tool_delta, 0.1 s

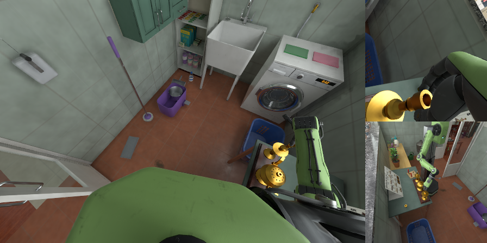R 609 632 207, 6 96 -26, 99 -2 16, 27, tips 15 24 124, 24 68 126, 7 66 126, -10 40 66. Base. Camera 932, 0 88 48, 100 0 0

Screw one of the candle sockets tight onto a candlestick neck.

R501499500500500500482t503533488i497481494m499485493r500500497
